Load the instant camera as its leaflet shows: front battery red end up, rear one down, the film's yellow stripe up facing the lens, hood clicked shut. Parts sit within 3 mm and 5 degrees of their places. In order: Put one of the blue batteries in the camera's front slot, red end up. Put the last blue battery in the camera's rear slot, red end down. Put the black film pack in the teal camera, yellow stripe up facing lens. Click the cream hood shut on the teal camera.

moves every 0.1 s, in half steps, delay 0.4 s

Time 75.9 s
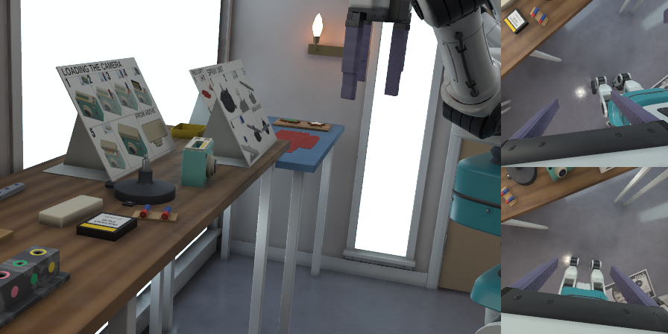C514 R572536591500600500569500573128e629495633 L555536519500600500569500573128e560491447

hold
L498500500502498500500
L491496504506494499500
L478488512512486497500
L461482518519476495500
L445478520529466491500e487538483
L427476520534458487500e484548479
L407474517537450483500e479556483
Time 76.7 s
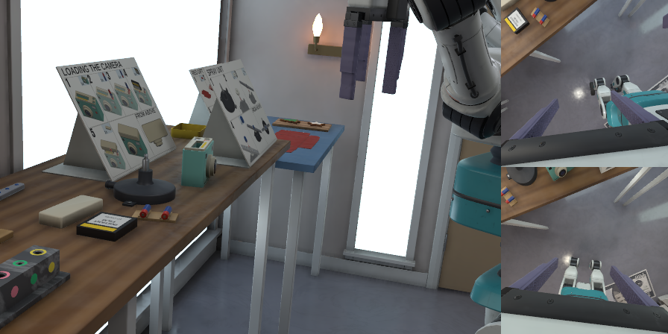C514 R572535592500600500569500573128e629495633 L554536520501600503566497575128e560492447

L390480513540442478500e474566486
L372492507538436472500
L360506500537432466500
L351528498534430461500e457584509
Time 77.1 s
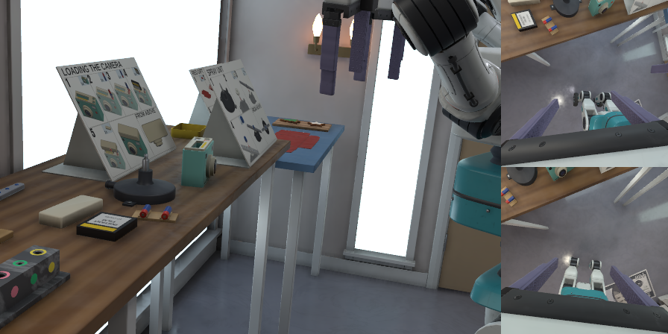C514 R572535591500600500569500573128e629495633 L540530524505596527542474587128e557500443

L347554499528430456500e457580517
L350580502521434452500e454574532
L360600510512436450500e451572543
Re502496501 L375618519504440450500e453562551
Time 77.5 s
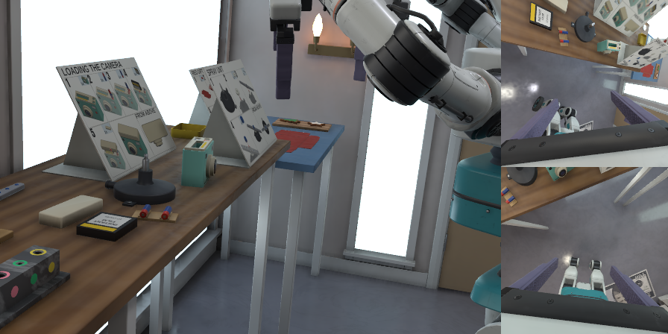C514 R572535591500600500569500573128e629495633 L512530525507582557488444582128e550515442

L391626525499446453500e456550556
L409626531492450459500e459540560
L426624533486454462500e462532563
L439612530484460467500e470520561
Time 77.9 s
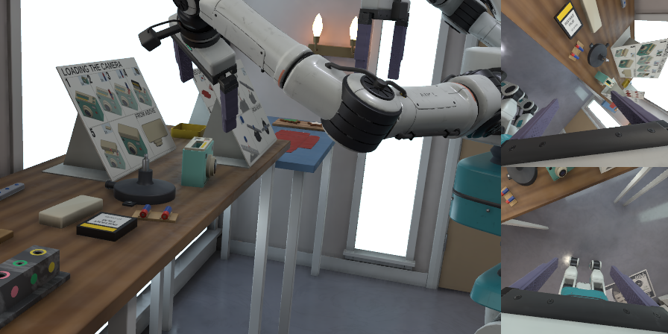C514 R572535591500600500569500573128e629495633 L480549526505571570432451554128e539533449

L453598526481466474500e473512558
L462580522481470482500e479508548
L471564515482476486500e484506545
L478548510485482491500e488500534
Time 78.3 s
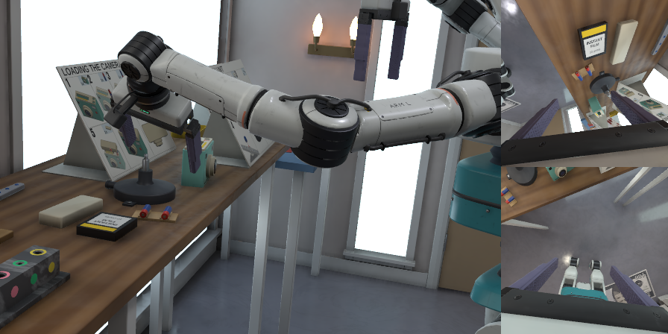C514 R572535592500600500569500573128e629495633 L462576533505574567406481527128e529543463

L485532508490486494500
L491516504493492498500
hold
hold
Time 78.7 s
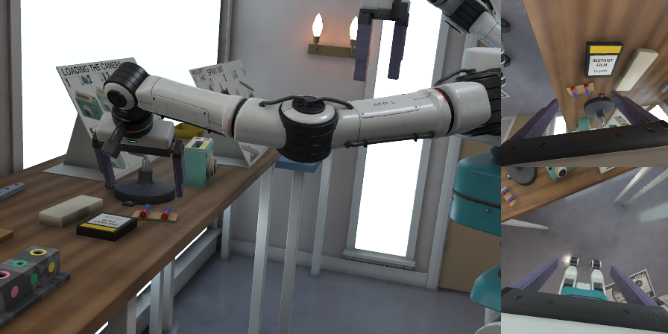C514 R572536592500600500569500573128e629495633 L454594538503582557400499508128e523545477

L500500500
hold
L500500500500500500460
L500508502500500500460
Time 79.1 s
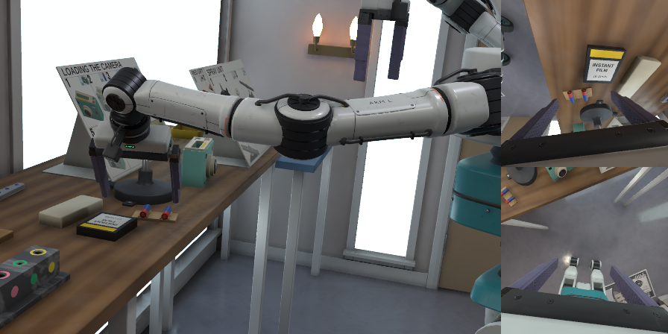C514 R572536592500600500569500573128e629495633 L453596539502584554400500504128e523545479

L500516506500498500460
L500518508
L500518508500500500460
L501514504500500500460
L500508502500500500460
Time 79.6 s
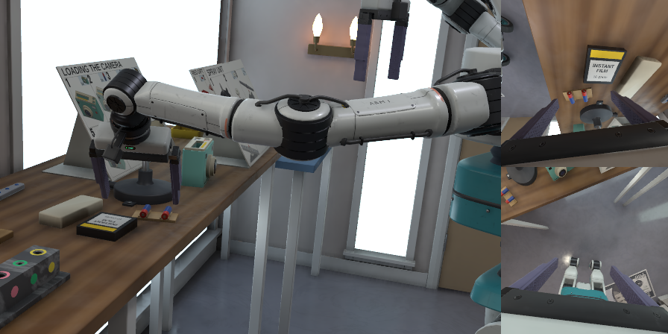C514 R572536592500600500569500573128e629495633 L453597539502584554400500504122e523545479

L500502500500500500460
L500502500500500500462
L500500500
hold
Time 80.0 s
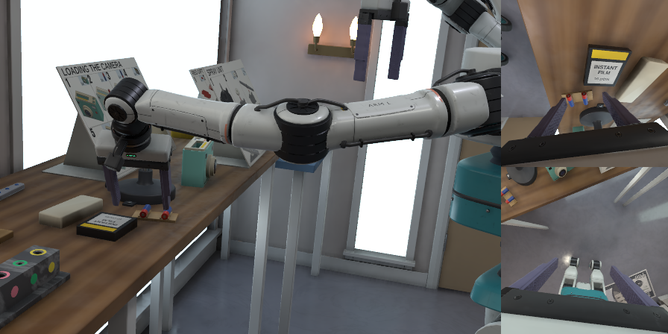C514 R572536592500600500569500573128e629495633 L453600540502584554400500503077e523546480

hold
hold
hold
hold
